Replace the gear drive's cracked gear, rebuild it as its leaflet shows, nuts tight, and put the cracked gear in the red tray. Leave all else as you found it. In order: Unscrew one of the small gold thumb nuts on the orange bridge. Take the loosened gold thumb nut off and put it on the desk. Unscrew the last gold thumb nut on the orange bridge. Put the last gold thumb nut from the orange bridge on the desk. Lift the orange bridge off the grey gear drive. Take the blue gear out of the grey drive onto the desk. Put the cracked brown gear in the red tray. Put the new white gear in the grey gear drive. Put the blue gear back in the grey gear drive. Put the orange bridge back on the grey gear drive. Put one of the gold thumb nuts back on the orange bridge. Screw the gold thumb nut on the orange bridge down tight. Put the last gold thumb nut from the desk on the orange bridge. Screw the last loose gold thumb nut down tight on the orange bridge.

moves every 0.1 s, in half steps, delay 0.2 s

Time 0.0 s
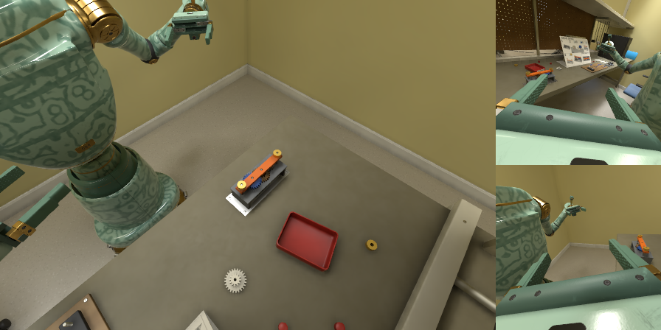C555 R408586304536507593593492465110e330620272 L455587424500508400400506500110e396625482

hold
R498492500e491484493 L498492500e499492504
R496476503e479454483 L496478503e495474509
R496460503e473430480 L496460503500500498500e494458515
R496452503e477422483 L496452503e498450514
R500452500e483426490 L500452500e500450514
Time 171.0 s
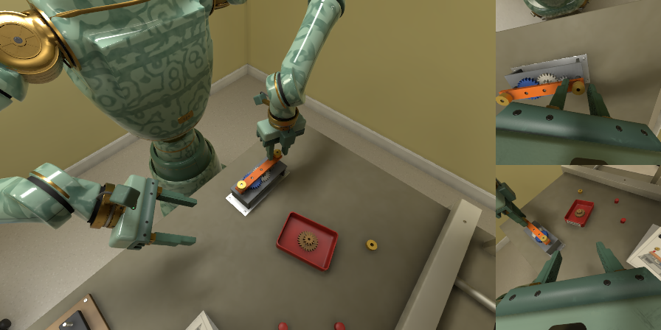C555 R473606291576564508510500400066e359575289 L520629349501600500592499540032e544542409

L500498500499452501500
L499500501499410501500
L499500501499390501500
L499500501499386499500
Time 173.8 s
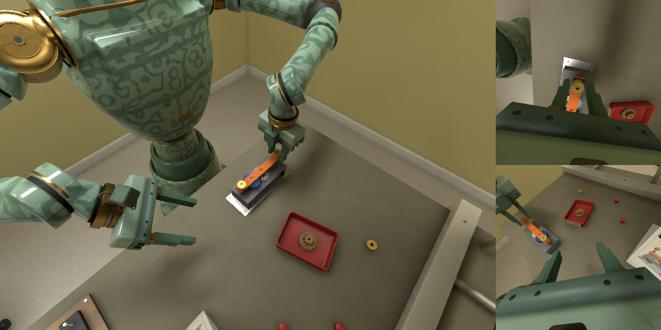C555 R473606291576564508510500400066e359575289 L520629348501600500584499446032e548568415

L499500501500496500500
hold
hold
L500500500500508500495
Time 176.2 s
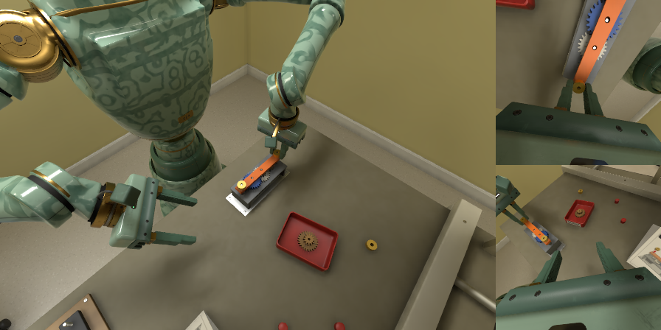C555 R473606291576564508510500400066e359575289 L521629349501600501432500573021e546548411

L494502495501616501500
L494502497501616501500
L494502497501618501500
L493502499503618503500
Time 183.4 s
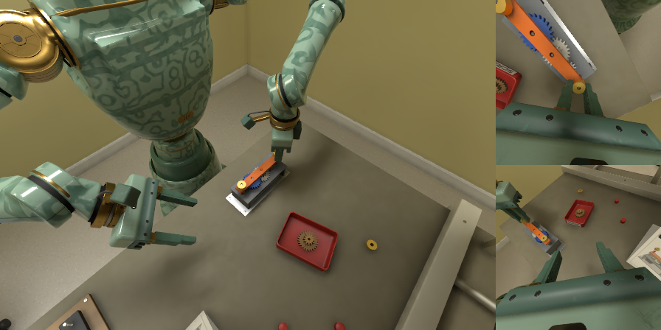C555 R473606291576564508510500400066e359575289 L521629348501600500531500595021e545544410

L494500500501610501500
L496500502503570500500
L496500502503528500500
hold
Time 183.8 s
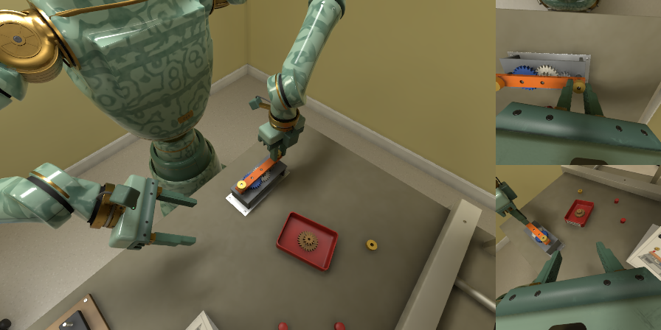C555 R473606291576564508510500400066e359575289 L521629348501600499589500545021e544542409

hold
L499500501500500500514
L499500501500500500511
L499500501
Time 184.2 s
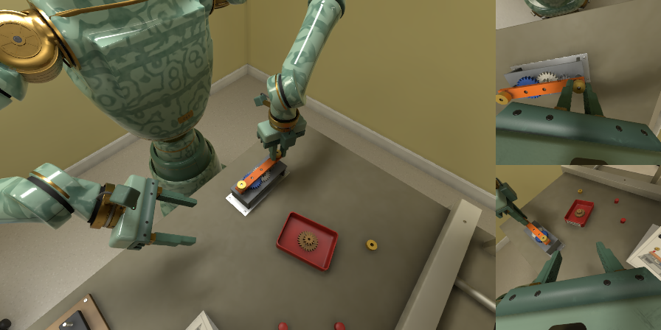C555 R473606291576564508510500400066e359575289 L520629348500600499591500540023e544542409

hold
L499500501500492500500
L499500501500454500500
L500500500500412500500
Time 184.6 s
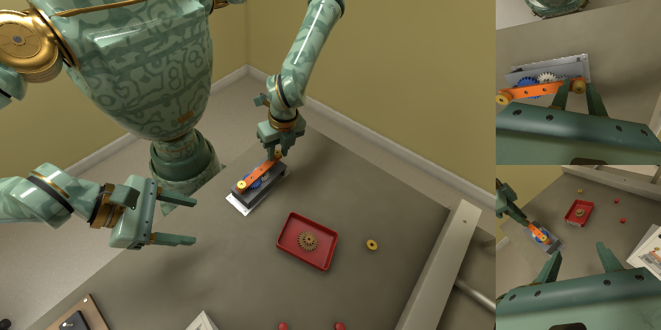C555 R473606291576564508510500400066e359575289 L520629348500600499591500541032e544542409

L501500499499390499500
L501500499497386500500
L500500500497384500500
L499500501497384500500
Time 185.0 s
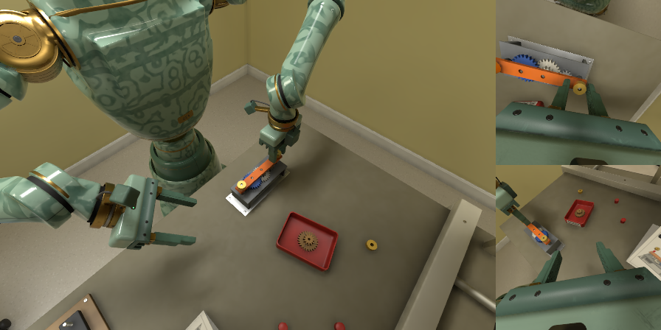C555 R473606291576564508510500400066e359575289 L520629348501600500549500587032e545544409

L500500500499386499500
L500500500499386499500
L500500500497384500500
L499500501497384500500
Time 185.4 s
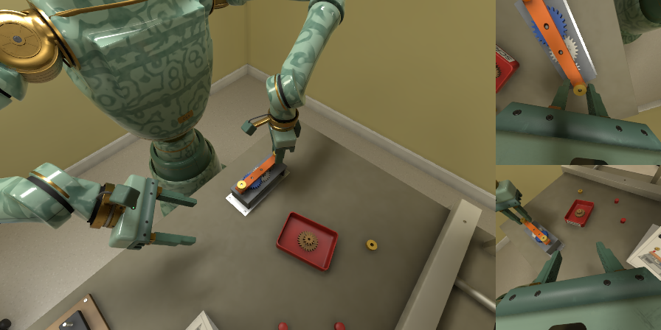C555 R473606291576564508510500400066e359575289 L520629348501600500467500594032e546547410

L499500501497386500500
L499498501497386500500e503510503
L500498500497386500500
L503498497499384499500
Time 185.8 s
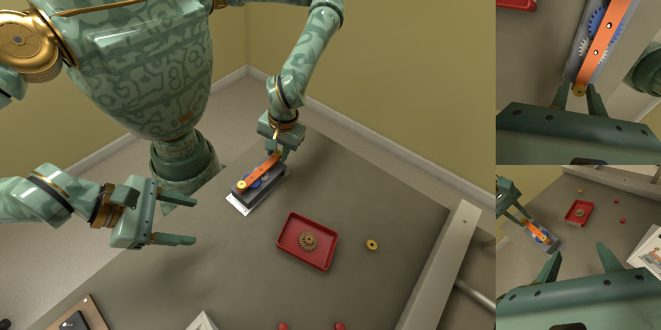C555 R473606291576564508510500400066e359575289 L520629348501600500412500547032e547550411

L501502496500384500500
L499500499499384499500
L500500500497384500500
L500500500497386500500
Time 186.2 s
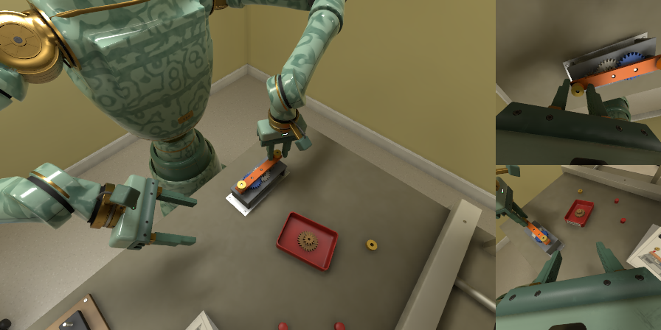C555 R473606291576564508510500400066e359575289 L520629348500600501410500456032e547554412

L500500500499386499500
L500500500499386499500
L497498500497384500500
L499498501497384500500
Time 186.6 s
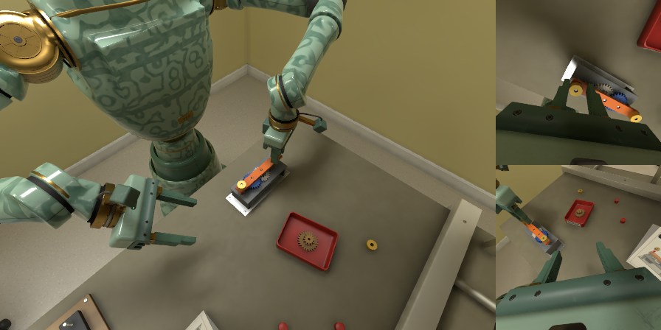C555 R473606291576564508510500400066e359575289 L520629348500600500474500404032e548559413

L499498499499386499500
L499500499500386500500
L499500501499386501500
L500500503497392500500
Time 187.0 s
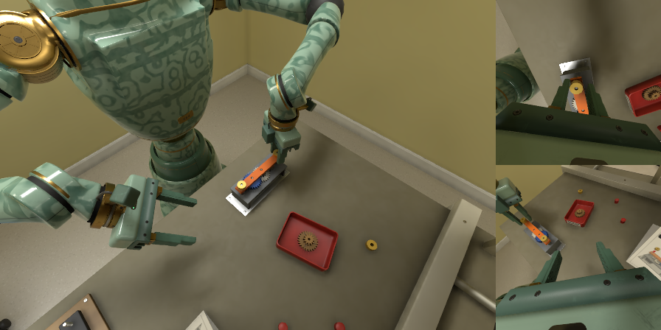C555 R473606291576564508510500400066e359575289 L520629348500600500555500416032e548565414

L500500500499432499500
L499500499500474500468
hold
hold
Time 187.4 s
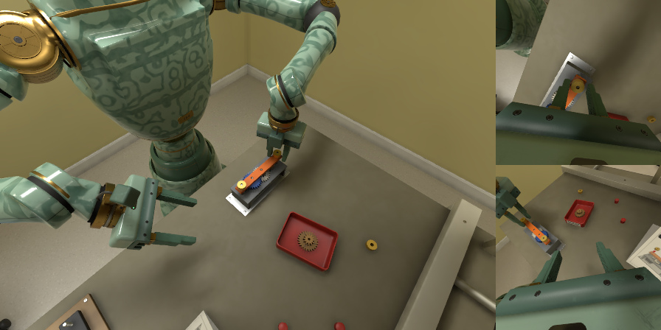C555 R473606291576564508510500400066e359575289 L520629348500600500593500463032e548569414

L503498500
L503498500499510499500
L503498500500548500500
L503498500500590500500
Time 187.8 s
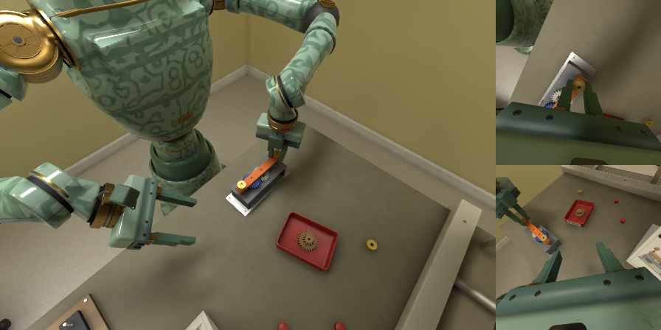C555 R473606291576564508510500400066e359575289 L520629348500600500593500464021e548569414

L506498500501610499500
L506498500500616497500
L506498497500616497500
L507498495501616499500
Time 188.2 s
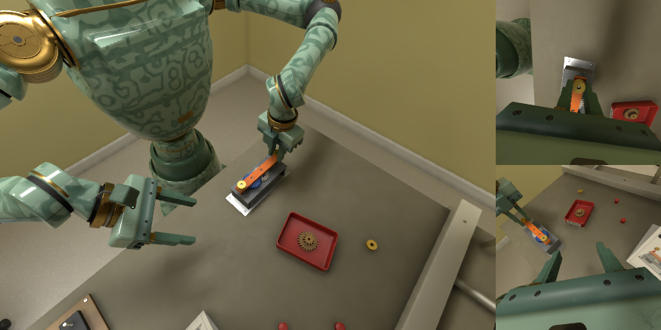C555 R473606291576564508510500400066e359575289 L519629348499600500554501416020e548564414

L508500494501618499500
L508500494500618497500
L508500491500616497500
L507500490500616497500
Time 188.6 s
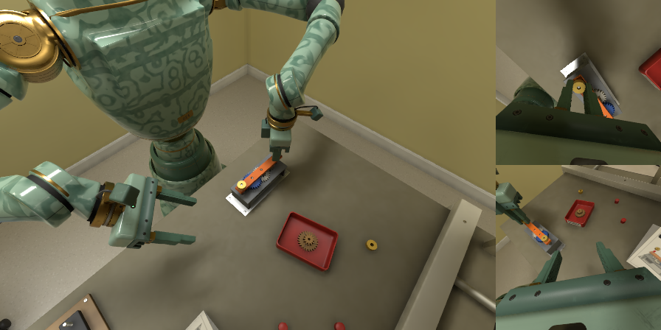C555 R473606292576564508510500400066e359575289 L519629349499600501484501401020e548560413

L507500490499618499500
L505500488499618499500
L505500488499616499500
L504502487499616499500
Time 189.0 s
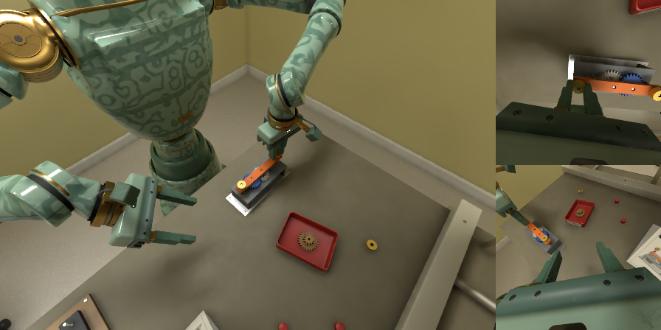C555 R473606292576564508510500400066e359575289 L520629350500600501411500455020e547554412

L502502489499618499500
L501502487500618500500
L500502489500618500500
L500502489499618501500
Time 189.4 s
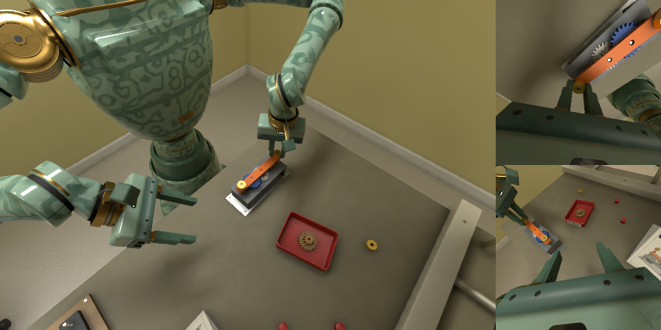C555 R473606292576564508510500400066e359575289 L521629349500600501407500536020e546549411

L498502490499618501500
L498502490499610501500
L497502492499572501500
hold
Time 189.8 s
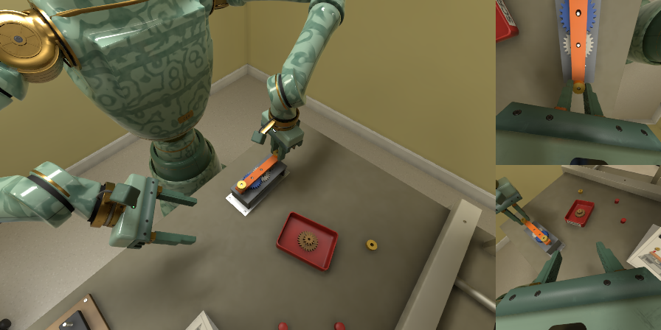C555 R473606292576564508510500400066e359575289 L521629349501600501463500593020e546546410

hold
hold
L497502494500544500500
L497502494500578500500
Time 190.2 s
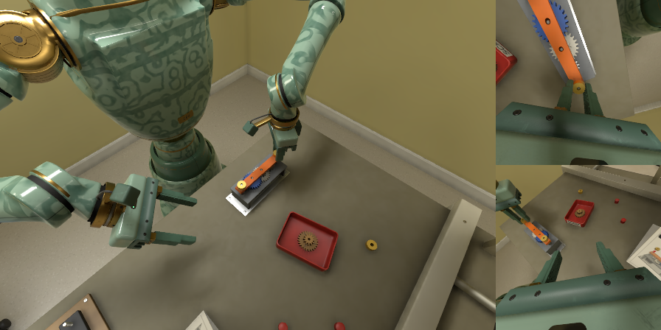C555 R473606291576564508510500400066e359575289 L521629349501600500482500598020e546546410

L497502497500560500500
L498502496500526500500
hold
L500502497500506500500
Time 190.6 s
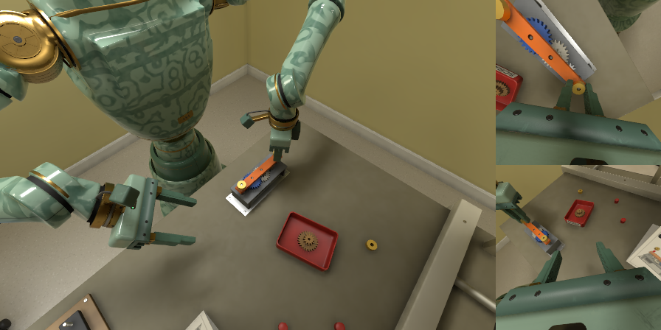C555 R473606291576564508510500400066e359575289 L520629349501600500516500599022e545545410

hold
hold
L500502497500504500515
L500502497500504500512
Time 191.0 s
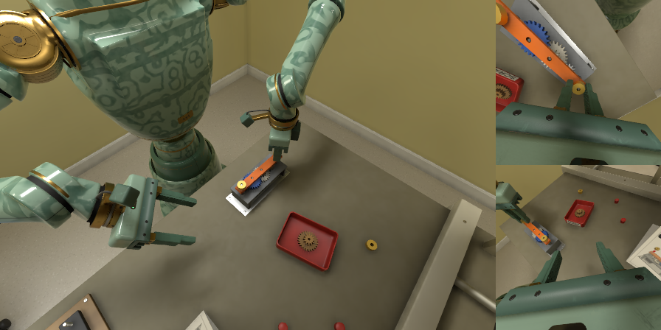C555 R473606291576564508510500400066e359575289 L520629349501600500518500598022e545545410

hold
hold
L500494503499498501503
L506458511502482510500
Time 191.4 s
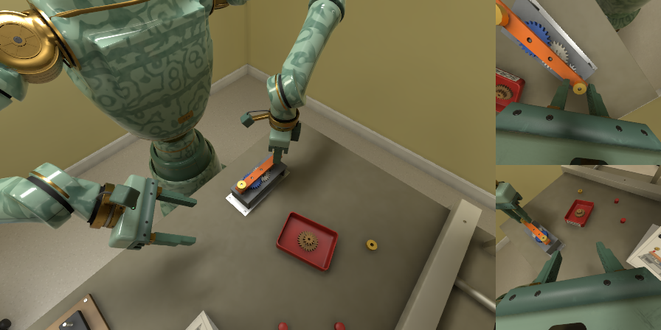C555 R473606291576564508510500400066e359575289 L521629348501600500519500598034e545545410

L515424522502462521506
L526428537497436536500
L535454548492416547505
L540470548487410550500
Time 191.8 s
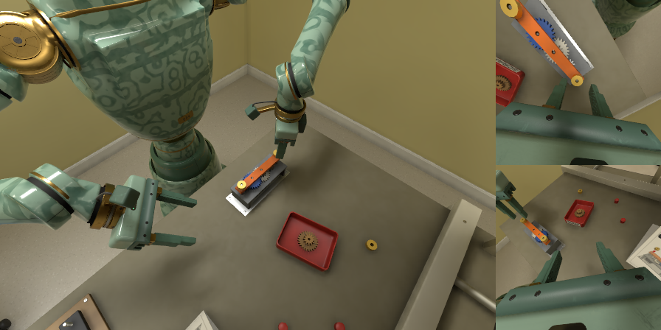C555 R473606291577564508510500400066e359575289 L523619351490600499500501600043e549542421

L541472541479412546505
L538472535475418539500e506536641
L538472532472422534504
L540474531469428525500
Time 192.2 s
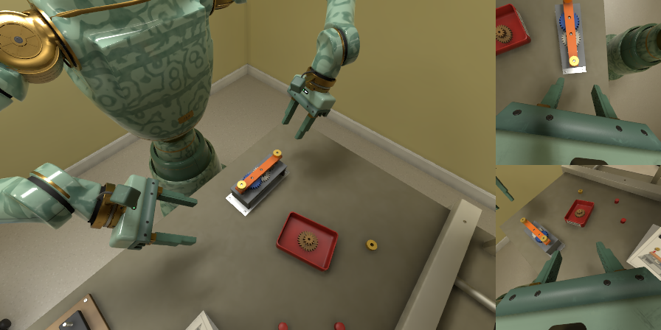C555 R473606291576564508510500400066e359574289 L532612360466590472439501579053e554551450

L541476529467432521503
L542474525465434517500
L539476525468440511500
L523486516480464507500
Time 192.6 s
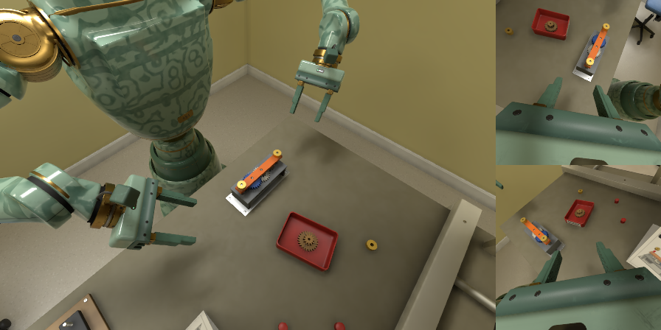C555 R473606291576564508510500400066e359574289 L541607367475573437407501537060e549557476

hold
L501500499
L500500500500500500500
L499498501
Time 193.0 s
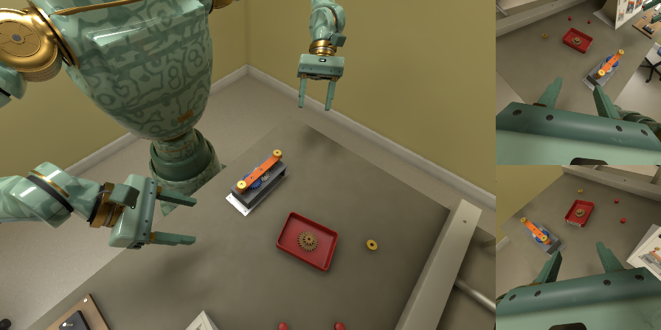C555 R473606291576564508510500400066e359574289 L545604370488564424401500516060e546558482

hold
hold
hold
hold
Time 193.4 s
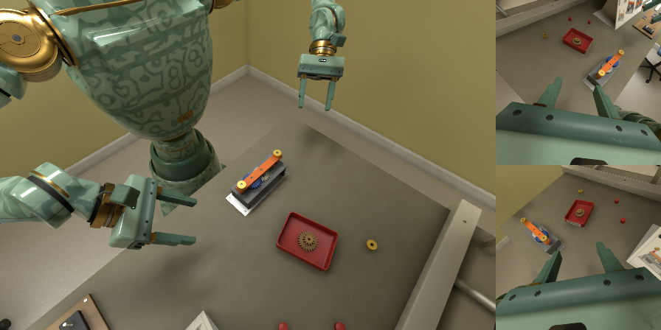C555 R473606291576564508510500400066e359574289 L545604370488564424401500515060e545558482

hold
hold
hold
hold
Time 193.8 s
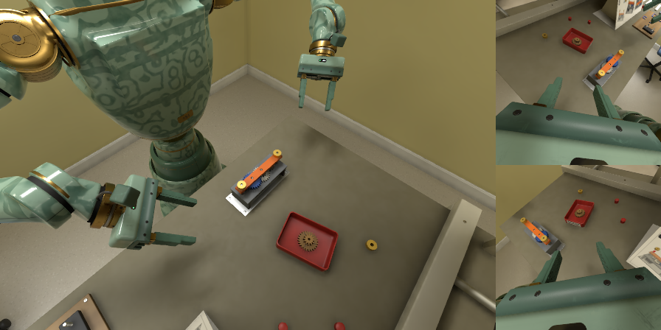C555 R473606291576564508510500400066e359574289 L545604370488564424401500516060e545558482

hold
hold
hold
hold
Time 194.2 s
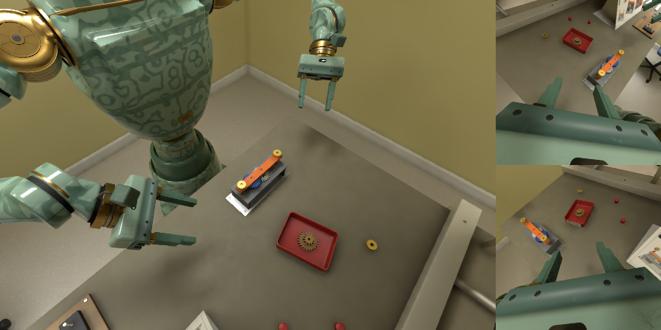C555 R473606291576564508510500400066e359574289 L545604370488564424401500516060e546558482

done
